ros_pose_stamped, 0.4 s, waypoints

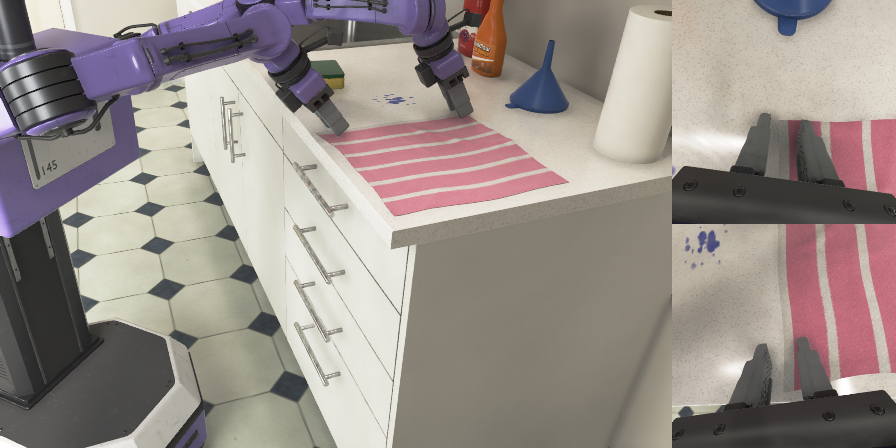R 530 211 929, 39 46 -80, 77 -64 0, 30. L 710 393 928, 38 32 -87, 65 -76 0, 30. Camera 920 -716 1360, -32 78 -54, 92 40 3
right_pose: {position: {x: 0.5297, y: 0.2113, z: 0.9291}, orientation: {x: -0.858, y: -0.403, z: -0.290, w: 0.134}}
right_gripper: {position: 0.0296}
left_pose: {position: {x: 0.7104, y: 0.3928, z: 0.9284}, orientation: {x: -0.908, y: -0.333, z: -0.241, w: 0.088}}
left_gripper: {position: 0.0297}

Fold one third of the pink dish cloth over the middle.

right_pose: {position: {x: 0.5384, y: 0.2058, z: 0.9250}, orientation: {x: -0.859, y: -0.403, z: -0.286, w: 0.134}}
right_gripper: {position: 0.0235}
left_pose: {position: {x: 0.7173, y: 0.3859, z: 0.9242}, orientation: {x: -0.908, y: -0.333, z: -0.240, w: 0.087}}
left_gripper: {position: 0.0237}
